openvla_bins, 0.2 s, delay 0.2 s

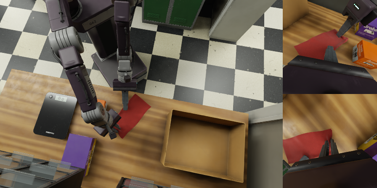R -123 172 832, 18 40 90, -65 73 -20, 10. L -81 68 858, -1 94 35, -100 -1 0, 0. Camera 864, 0 -27 -96

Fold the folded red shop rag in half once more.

130 126 128 128 128 128 8 128 128 128 128 128 128 0
